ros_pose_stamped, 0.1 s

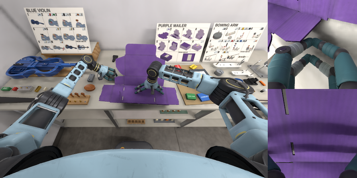R 479 -108 -4, 0 0 -100, 2 100 0, 112, tips 19 -95 113, 19 95 112, -19 94 113, -19 -95 112. L 598 147 24, 6 -71 -71, -7 70 -71, 0, tips 19 5 130, 19 -5 130, -19 -8 132, -19 0 128. Base. Head 0 55. Camera 124 0 541, 57 0 -82, 0 -100 0
right_pose: {position: {x: 0.4788, y: -0.1081, z: -0.0042}, orientation: {x: 0.012, y: 1.000, z: 0.000, w: 0.002}}
right_gripper: {position: 0.1117}
right_thumb: {thumb_x: 0.0185, thumb_y: -0.0946, thumb_z: 0.1125}
right_index: {index_x: 0.0186, index_y: 0.0948, index_z: 0.1124}
right_middle: {middle_x: -0.0186, middle_y: 0.0945, middle_z: 0.1127}
right_ring: {ring_x: -0.0186, ring_y: -0.0948, ring_z: 0.1124}
left_pose: {position: {x: 0.5977, y: 0.1469, z: 0.0244}, orientation: {x: -0.041, y: 0.922, z: -0.384, w: 0.014}}
left_gripper: {position: 0.0000}
left_thumb: {thumb_x: 0.0185, thumb_y: 0.0048, thumb_z: 0.1298}
left_index: {index_x: 0.0186, index_y: -0.0046, index_z: 0.1305}
left_middle: {middle_x: -0.0186, middle_y: -0.0081, middle_z: 0.1318}
left_ring: {ring_x: -0.0186, ring_y: 0.0003, ring_z: 0.1275}
base: {forward: 0.0000, left: 0.0000, turn_left: 0.000}
head: {pan: 0.001, tilt: 0.959}

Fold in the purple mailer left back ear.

right_pose: {position: {x: 0.4779, y: -0.1089, z: -0.0133}, orientation: {x: 0.010, y: 1.000, z: -0.001, w: 0.001}}
right_thumb: {thumb_x: 0.0184, thumb_y: -0.0946, thumb_z: 0.1124}
right_index: {index_x: 0.0186, index_y: 0.0921, index_z: 0.1138}
right_middle: {middle_x: -0.0186, middle_y: 0.0941, middle_z: 0.1128}
right_ring: {ring_x: -0.0186, ring_y: -0.0952, ring_z: 0.1117}
left_pose: {position: {x: 0.5669, y: 0.1394, z: 0.0217}, orientation: {x: -0.048, y: 0.922, z: -0.384, w: 0.021}}
left_thumb: {thumb_x: 0.0186, thumb_y: -0.0166, thumb_z: 0.1163}
left_index: {index_x: 0.0186, index_y: 0.0288, index_z: 0.1061}
left_middle: {middle_x: -0.0186, middle_y: 0.0282, middle_z: 0.1057}
left_ring: {ring_x: -0.0186, ring_y: -0.0264, ring_z: 0.1085}
base: {forward: 0.0001, left: 0.0002, turn_left: 0.000}
